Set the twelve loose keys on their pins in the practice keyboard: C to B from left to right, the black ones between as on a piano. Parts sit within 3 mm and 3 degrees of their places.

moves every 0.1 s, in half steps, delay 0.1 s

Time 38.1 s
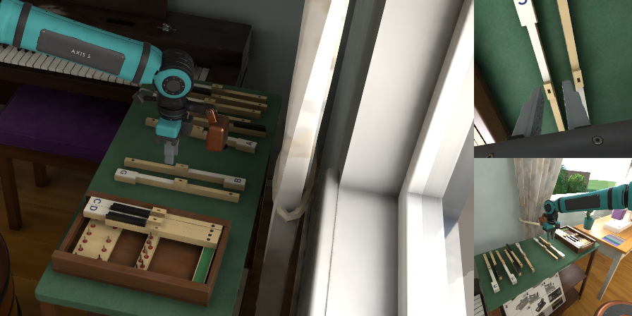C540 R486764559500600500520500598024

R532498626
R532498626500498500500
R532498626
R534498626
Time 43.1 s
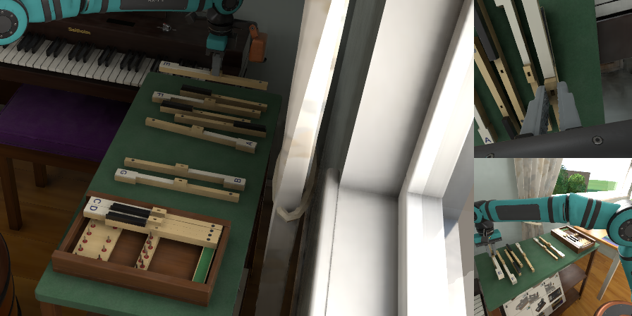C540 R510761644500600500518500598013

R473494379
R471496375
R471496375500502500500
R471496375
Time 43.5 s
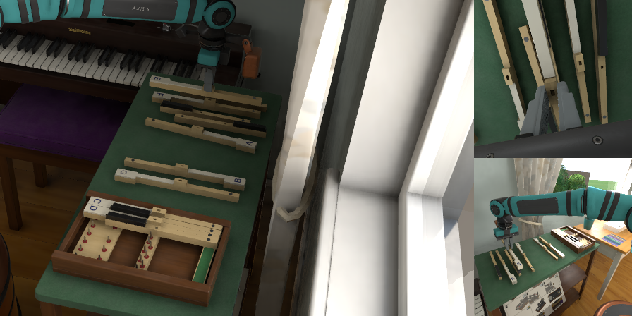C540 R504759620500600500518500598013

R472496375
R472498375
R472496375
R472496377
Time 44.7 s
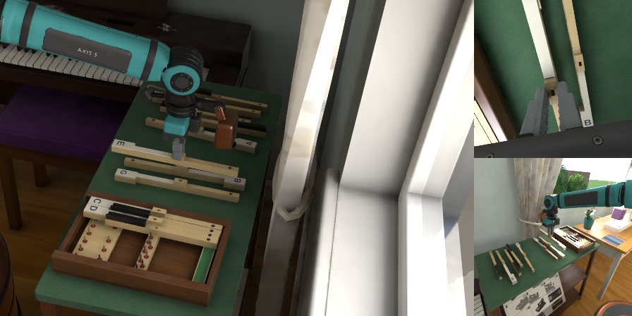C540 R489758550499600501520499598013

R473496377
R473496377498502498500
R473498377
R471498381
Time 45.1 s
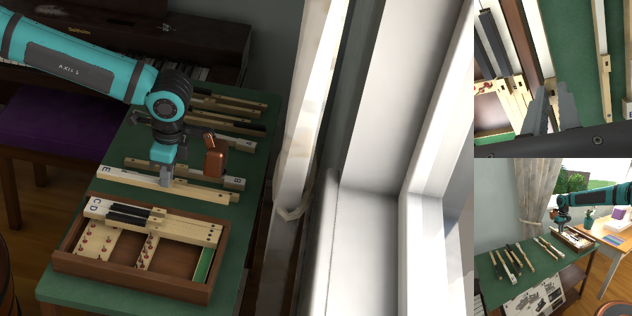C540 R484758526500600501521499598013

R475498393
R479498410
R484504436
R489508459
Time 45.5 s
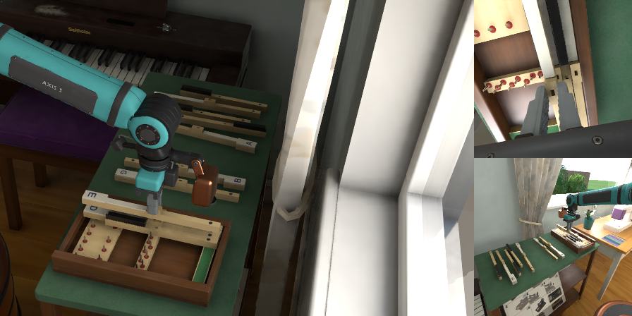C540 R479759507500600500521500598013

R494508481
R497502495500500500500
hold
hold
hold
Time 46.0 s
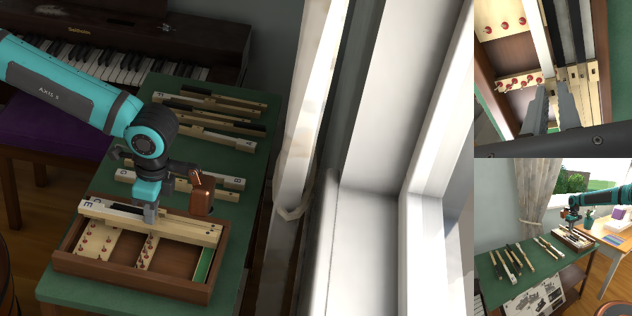C540 R479760503500600500521500598013

hold
R499498504
hold
R499498504
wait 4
R496500501
R496504501
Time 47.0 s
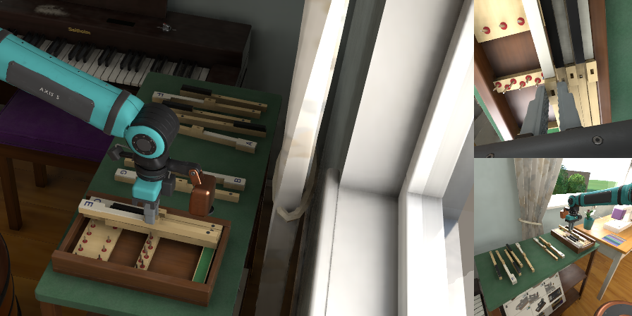C540 R479761503500600500521500598013

R498508500
R498510502
R498510502
R498510502
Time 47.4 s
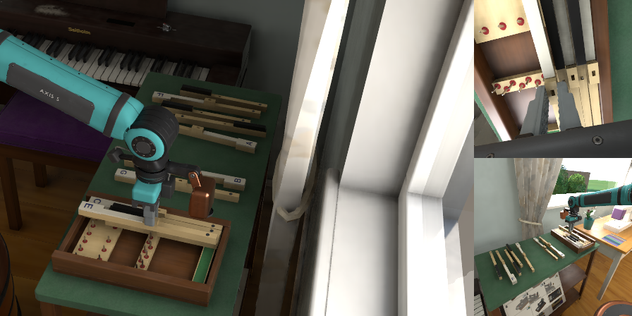C540 R479762503500600500521500598013

R498508500
R498510500
R498510500
R498510502
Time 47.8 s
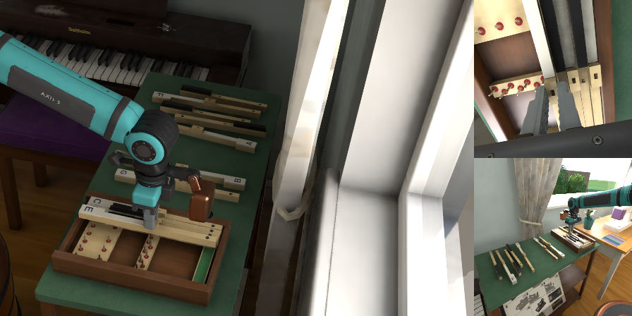C540 R479765503500600500521500598013

R498510502
R498510502
R498510500
R498510500
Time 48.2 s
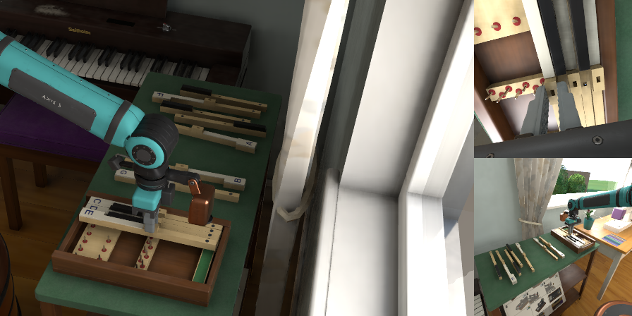C540 R479767503500600500521500598013

R497508503
hold
R498498502
hold
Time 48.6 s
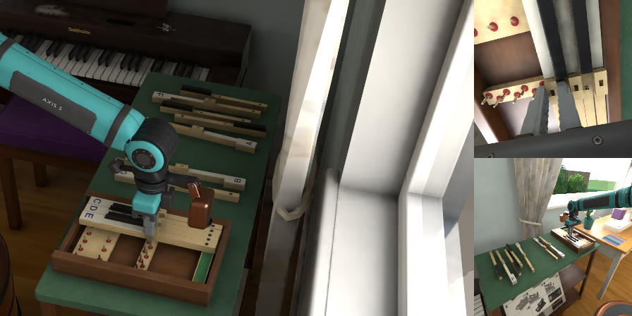C540 R479769503500600500521500598013

hold
hold
R498498500500500500515
R498498500500500500505
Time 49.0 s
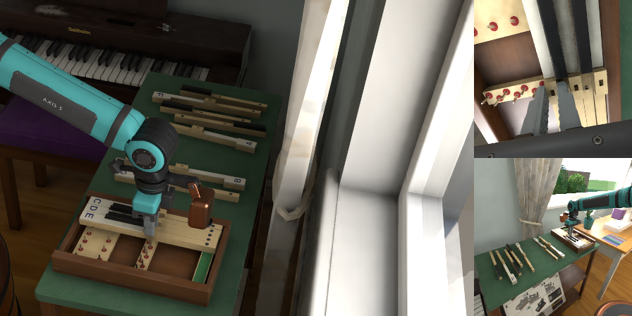C540 R479769503500600500521500598013

hold
hold
R497490503
R497476503
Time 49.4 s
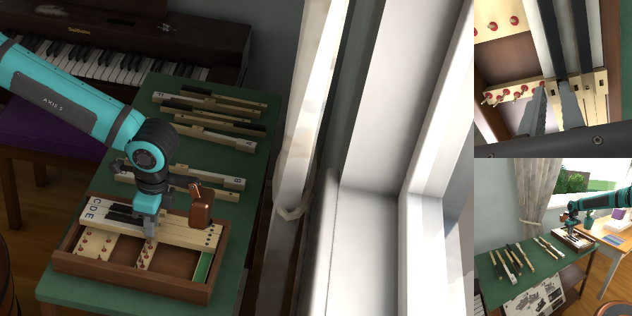C540 R479770503500600500521500598018

R500466508500502500523
R503468522500508500500
R507478543500514500500
R512486569500522500500
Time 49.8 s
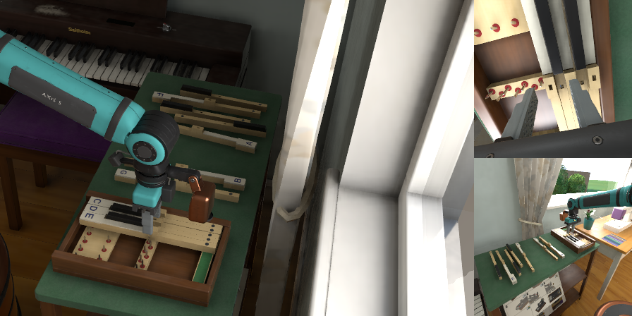C540 R479766504500600500522500598041

R518492591500530500500
R523496610500538500500
R525498621500540500500
R525498627500542500500
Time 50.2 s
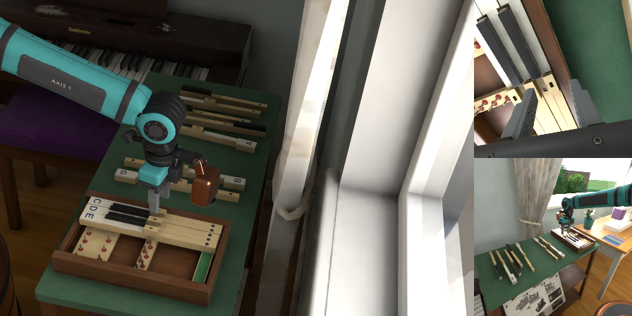C540 R482764520499600500540500592041

R524498627502542499500
R524498626502542499500
R524498626502542499500
R525496625500542500500
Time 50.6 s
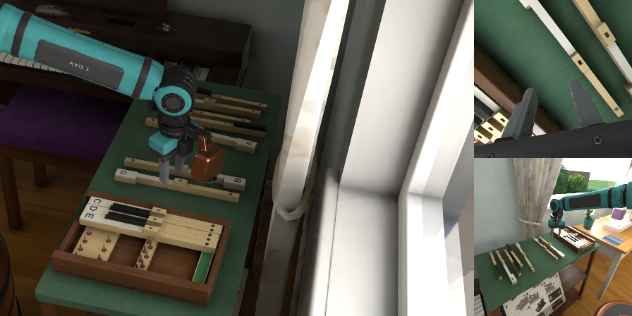C540 R487764541499600500561500579041

R525496625501542499500
R524498625501542499500
R523498625501542498500
R524498625500542500500
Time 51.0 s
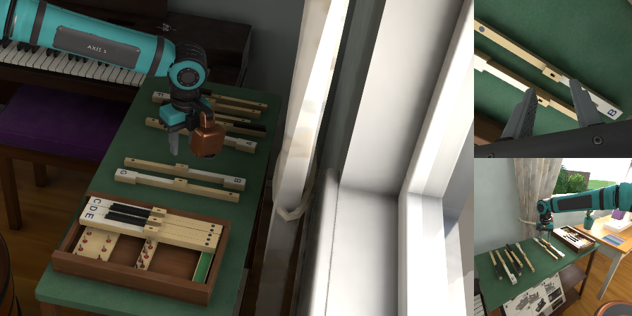C540 R492764568500600500583500556041

R524498625502542501500
R526498624502542501500
R525496625503542499500
R525498624503542499500
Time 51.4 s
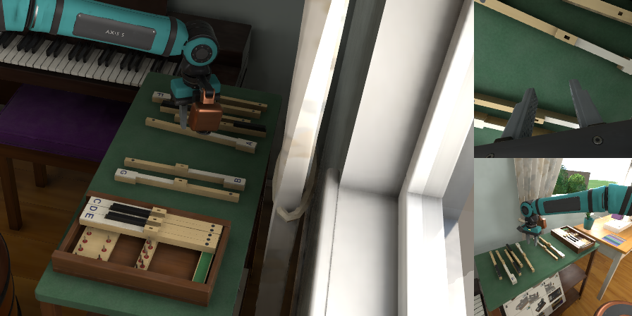C540 R497764591500600500595500531041

R525500624502542500500
R525502624502540500500
R526512619500538500500
R522526605500536500500
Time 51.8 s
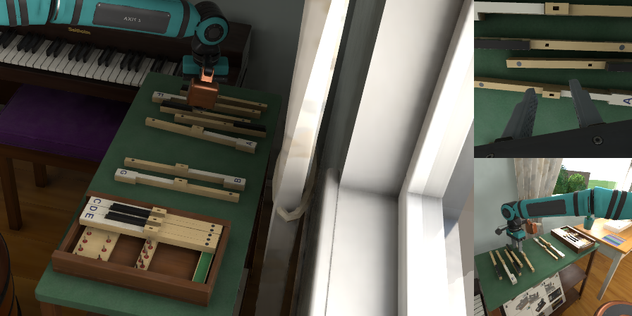C540 R502764615500600500600500504041

R518538584502530500500
R511538557502520500500
R505526534502510500500
R500512514502504500500
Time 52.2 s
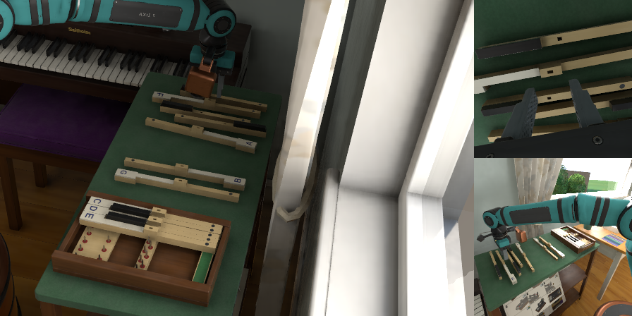C540 R506770632500600500599500484041

hold
hold
hold
hold
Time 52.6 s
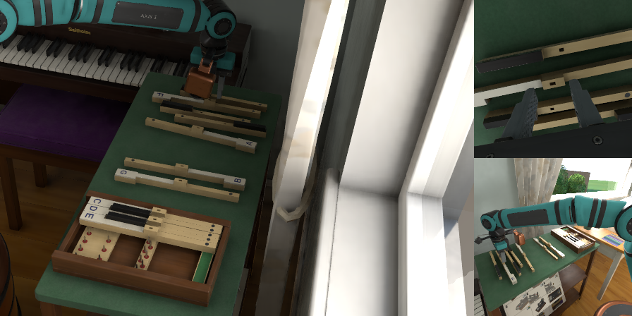C540 R506772634500600500598500482041

hold
R499496496
R499496494
hold
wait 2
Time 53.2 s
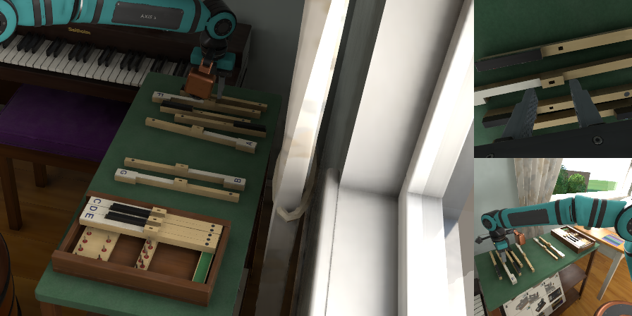C540 R506772634500600500598500482041

R499506496
R499514496
R497522496
R498524498
R498520498
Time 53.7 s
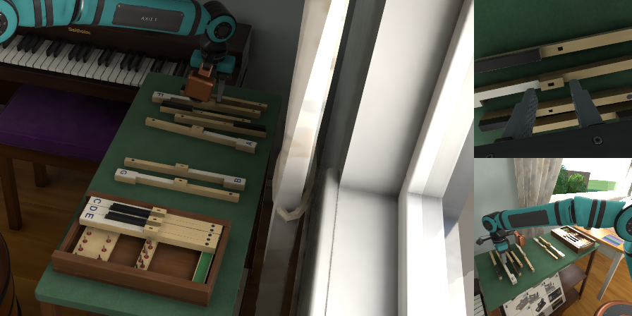C540 R507775634500600500598500482041

R500514498
hold
hold
hold
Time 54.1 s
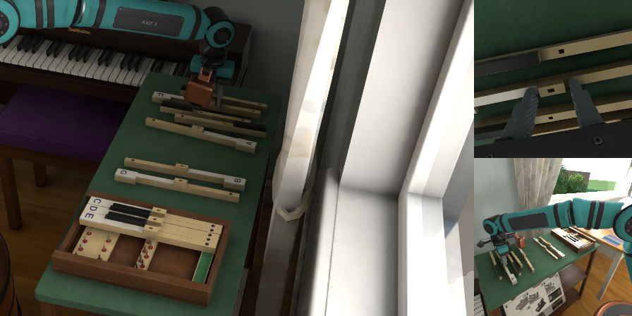C540 R506778634500600500598500482041

R498496498500500500475
hold
hold
hold
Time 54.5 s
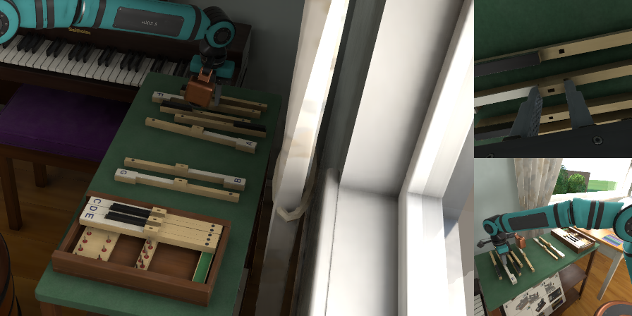C540 R506778634500600500598500482029

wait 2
R500482498
R499462496
R496432489
R494412477
R490410455
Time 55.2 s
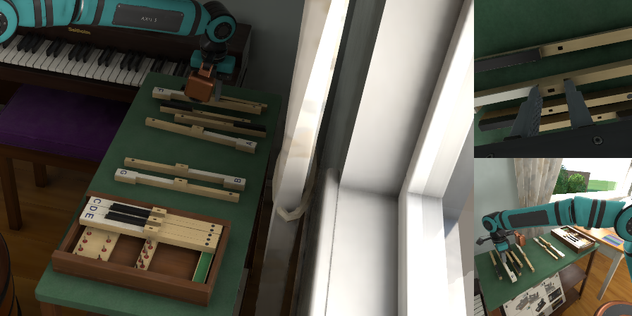C540 R506773633500600500598500482029

R484428434
R479458408500502500500
R476480391
R474494381
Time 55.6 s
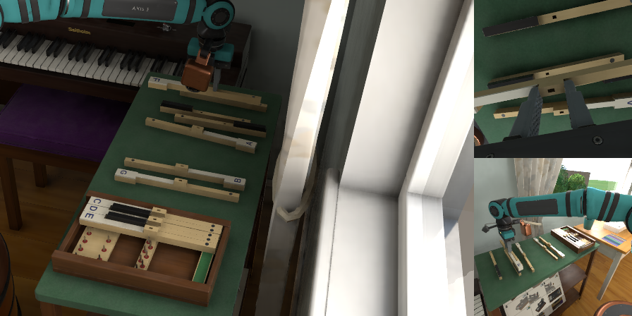C540 R504759622500600500598500482029

R473496377
R472496375
R473496377
R473496377
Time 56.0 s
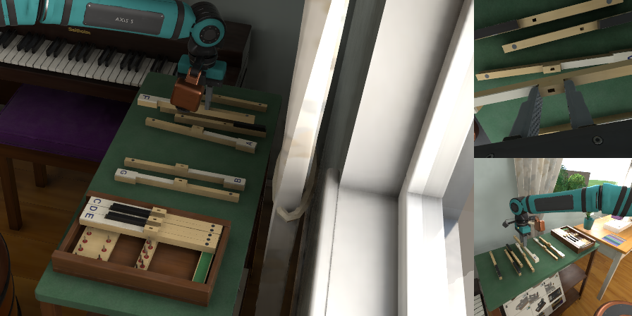C540 R499759599500600501598500481029

R473498377498502500500
R471498377
R473496379
R472496379
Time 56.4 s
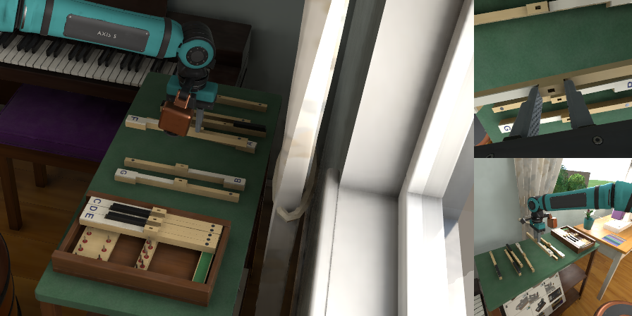C540 R494759576500600501598500481029

R472498379
R472498377
R472498377498502498500
R474496379
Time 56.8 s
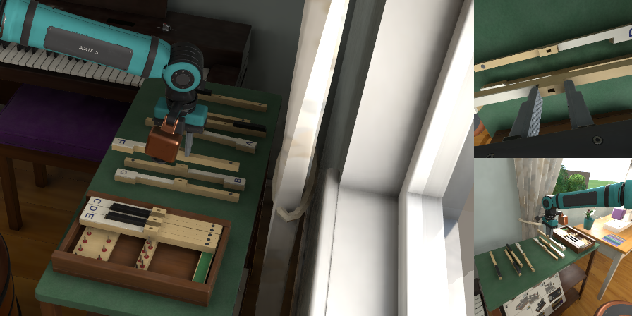C540 R489759553500600501598500481029

R474496379
R473498379
R473498379
R473496379498502500500
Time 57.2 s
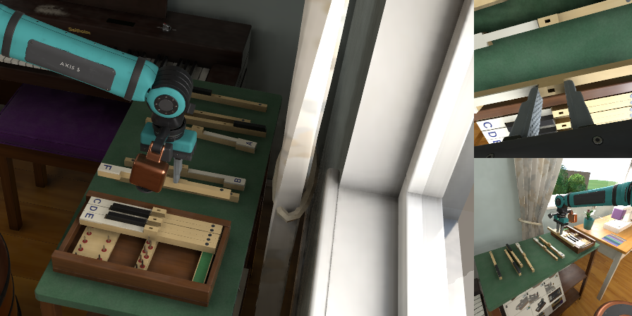C540 R485759533500600501598500480029

R474496381
R476498395
R479498412
R485504438
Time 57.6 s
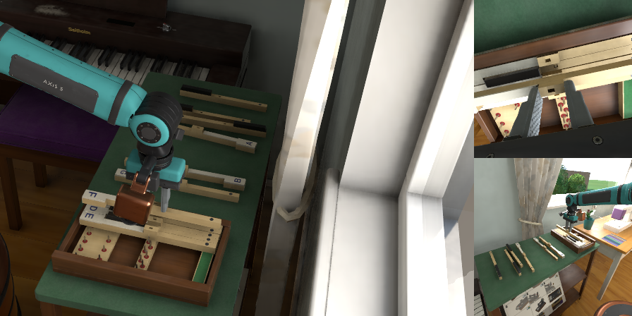C540 R480759508500600501598500479029

R489508459
R494508481
R497502495500500500500
hold
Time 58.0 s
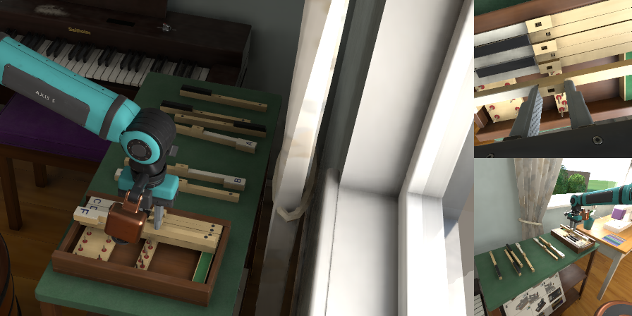C540 R478760498500600500598500479029

hold
hold
hold
R498498502
R499498504
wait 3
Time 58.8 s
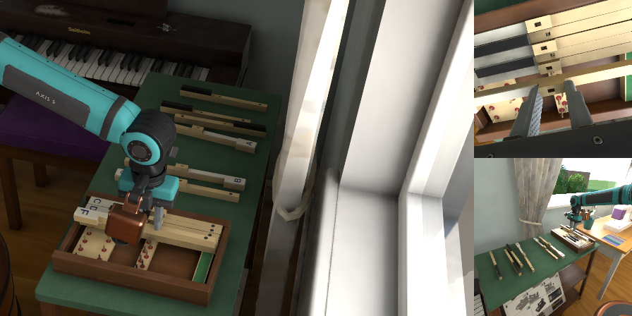C540 R478761499500600500598500479029

hold
R498498502
R498502502
R498506502
R498508502
R498508502
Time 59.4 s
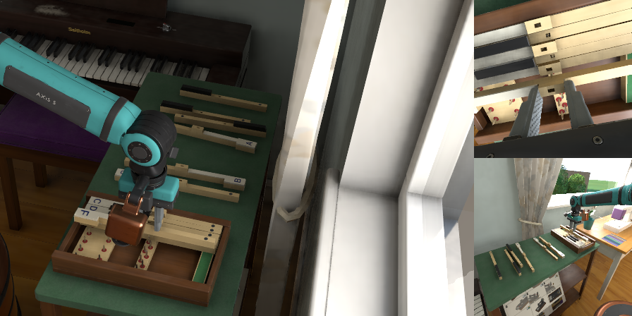C540 R478762499500600500598500479029

R498510500
R496510501
R496510501
R498510502
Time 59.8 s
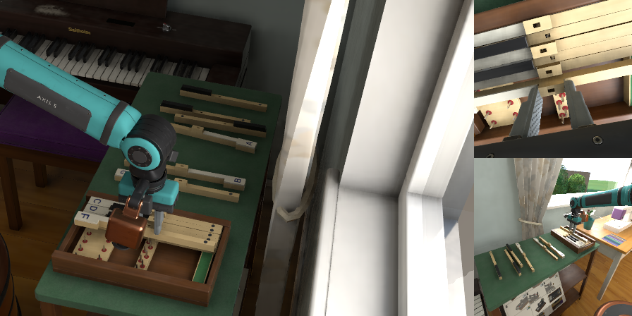C540 R478764499500600500598500479029

R498510502
R498510502
R498508500
R498510500
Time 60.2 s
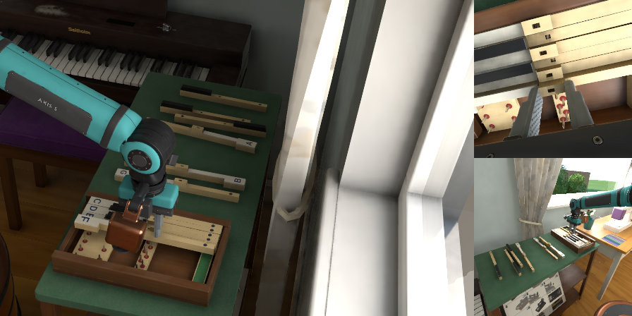C540 R478767499500600500598500479029

R498510500
R498510502
R498506502
hold
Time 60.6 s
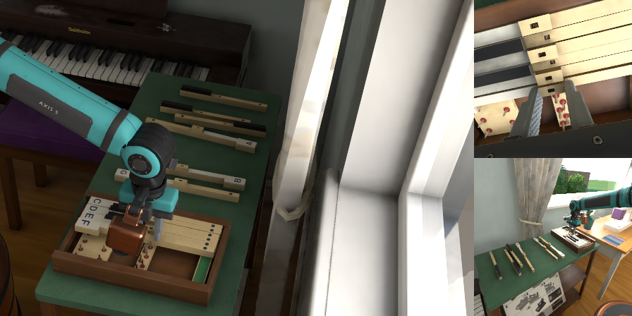C540 R478769499500600500598500479029

hold
hold
R498496500500500500515
R498496500500500500505
hold
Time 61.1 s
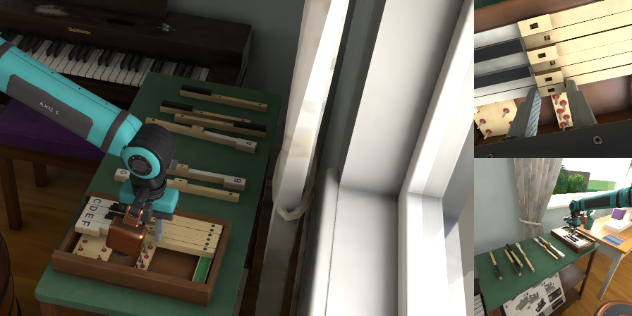C540 R478770499500600500598500479043

hold
R498492502
R499478504500498500500
R500466508500492500500
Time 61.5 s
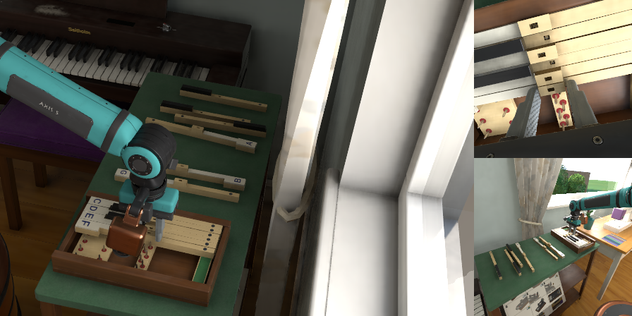C540 R478769499500600500598500479034

R504466518500482500500
R510476529500468500500
R517488542500452500500
R519494550500438498500
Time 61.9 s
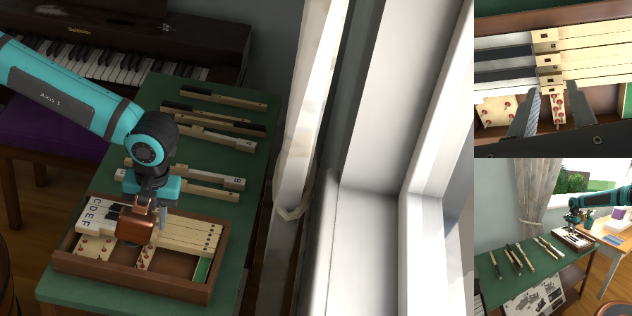C540 R479764502500600500599500490034

R523498558500430498500
R523498560500428500500
R525498563500426500500
R525496564500426500500
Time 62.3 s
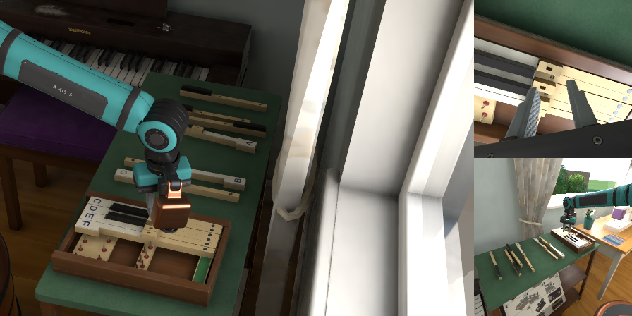C540 R484764513499600500592501538034

R525496563501426498500
R523496563501426498500
R524498562501426498500
R524498562500426500500
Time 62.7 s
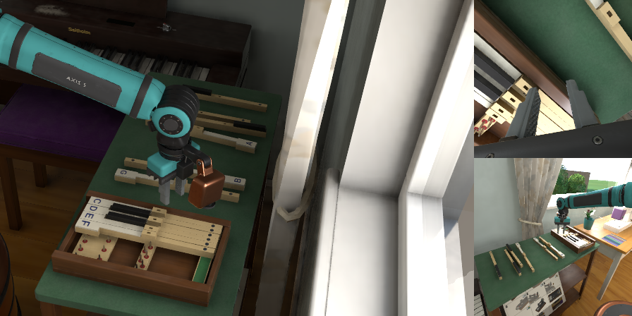C540 R489764525500600500563500578034

R524498561500428500500
R524496562502428499500
R522496562502426499500
R523498562502426499500
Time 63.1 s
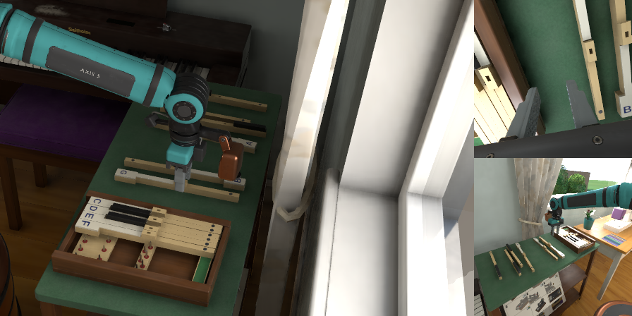C540 R494764536500600500519500598034

R525498563500426500500
R526498562500426500500
R525498561500426500500
R524498561502428500500
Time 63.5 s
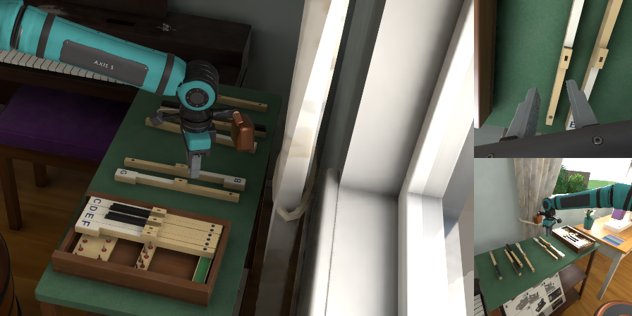C540 R499764548500600499470501595034

R523496562502428501500
R524498562502426501500
R526496561501426498500
R526498561501426499500
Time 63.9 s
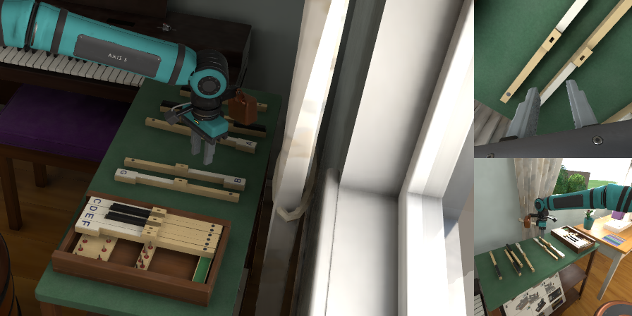C540 R504764560499600500429500570034

R524498561502426499500
R524498561500426500500
R522496561500426500500
R524498561500426500500
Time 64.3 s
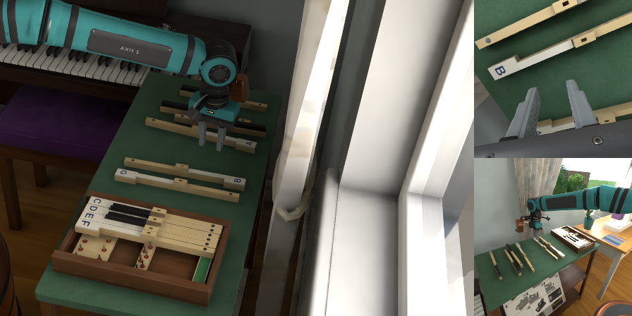C540 R509764571500600499404500528034

R525498562500426500500
R524498562502426500500
R525498561502428500500
R526498560500428500500
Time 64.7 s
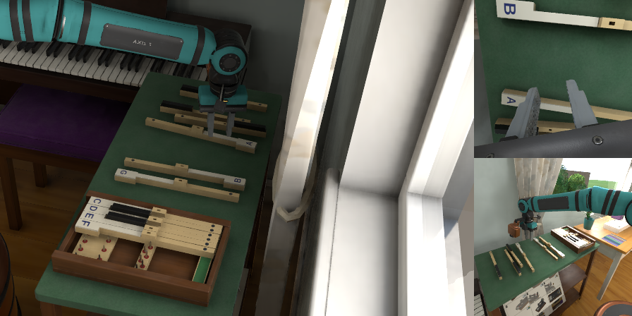C540 R514764583500600500402500480034

R525496561500426500500
R525498562500426500500
R523498561500426500500
R523498559500426500500
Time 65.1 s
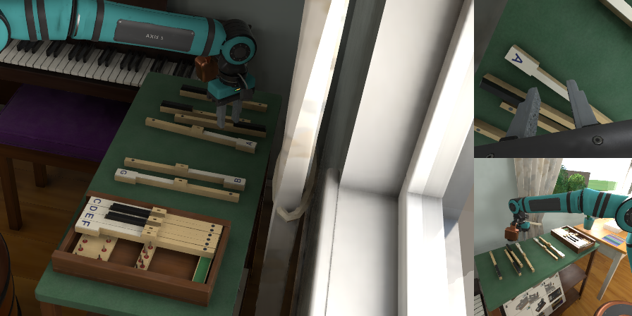C540 R519764595500600500423500436034

R525502561500426500500
R524510558500430500500
R522528553500438500500
R516538541500448500500
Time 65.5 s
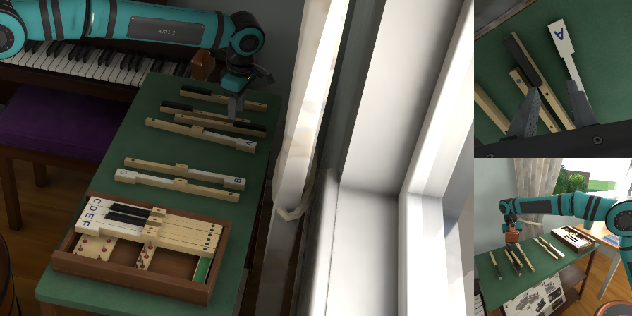C540 R523765605500600499456500410034

R510538528500464500500
R507526517502478499500
hold
hold
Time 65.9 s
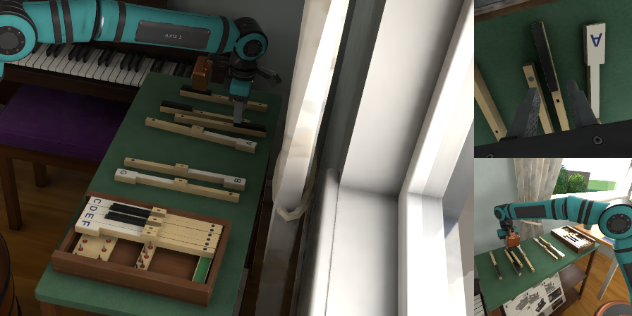C540 R526772611500600500482500402034

R498498498500500500500
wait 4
R499496496
hold
hold
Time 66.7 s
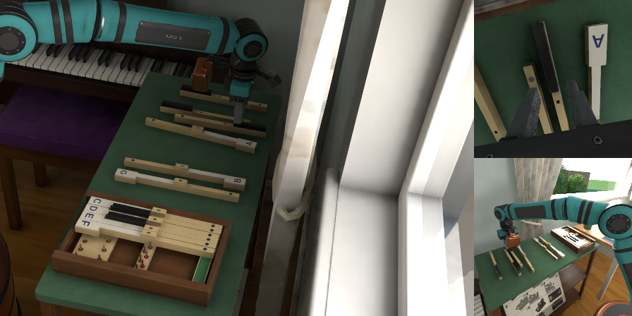C540 R526772611500600500483500401034

hold
R498504500500500500489
R498514500
R498522500
